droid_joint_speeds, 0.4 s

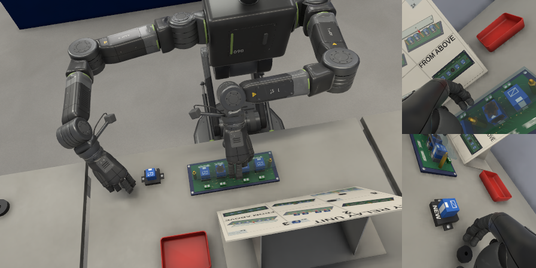R joints 108 82 -97 83 115 -65 -44, 491 -485 22, 0 -1 -100, 76 65 -1, 40, tips 14 19 125, 24 74 125, 6 74 125, -10 40 64, -22 39 59. L joints 108 -5 -89 82 61 -89 88, 515 -147 60, 0 0 -100, -100 0 0, 49, tips 15 -15 124, 23 -78 125, 6 -78 125, -10 -40 61, -21 -40 55. Torso joints 188. Base. Camera 940 -234 923, -54 1 -84, 14 99 -8

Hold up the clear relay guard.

[0.10, -0.02, 0.12, -0.03, -0.04, -0.20, 0.09, 0.59, 0.000, 0.000, 0.000, 0.000, 0.000, 0.000, 0.000, 0.000, 0.000, 0.000, 0.000, 0.002, 0.000, 0.000, 0.000, 0.03, 0.00, 0.03, -0.02, 0.02, -0.03, -0.03, 0.65, 0.000, 0.000, 0.000, 0.000, 0.000, 0.000, 0.000, 0.000, 0.000, 0.000, 0.000, -0.006, -0.001, -0.002, -0.006, 0.000, 0.000, 0.000, 0.000]
